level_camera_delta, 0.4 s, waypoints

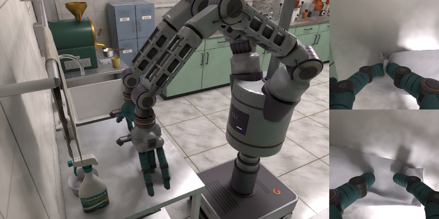R -168 794 1039, -1 100 4, -49 -4 87, 39, tips 0 -35 232, 37 158 212, 0 32 234, -37 159 211. L -77 766 767, 1 100 -3, -40 3 92, 0, tips 0 18 232, 37 -136 228, 0 -10 235, -37 -125 232. Camera 1695, 0 52 86, 100 0 0

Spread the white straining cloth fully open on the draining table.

R500512499500500500501t500499500i500507493m500501500r500505496 L500500500500500500500t500488496i500494496m500516493r500500500
